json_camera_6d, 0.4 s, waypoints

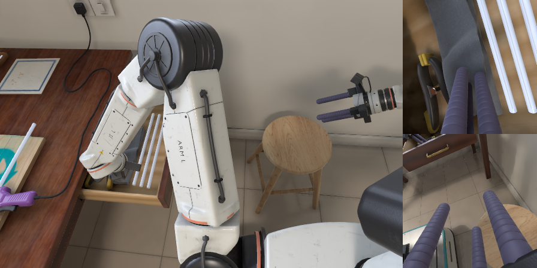R 385 -68 852, -80 17 57, -9 -98 17, 59. L -266 102 924, -5 15 99, 97 25 1, 14. Camera 1460, -8 -56 -83
{"right": {"position": [0.385, -0.068, 0.852], "rotation": [-0.591, -0.086, -0.802, -0.091, -0.981, 0.172], "gripper": 0.059}, "left": {"position": [-0.266, 0.102, 0.924], "rotation": [0.247, -0.956, 0.160, 0.968, 0.252, 0.005], "gripper": 0.014}}

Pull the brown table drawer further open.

{"right": {"position": [0.385, -0.068, 0.852], "rotation": [-0.591, -0.086, -0.802, -0.091, -0.981, 0.172], "gripper": 0.059}, "left": {"position": [-0.263, 0.096, 0.929], "rotation": [0.234, -0.959, 0.157, 0.971, 0.239, 0.010], "gripper": 0.014}}
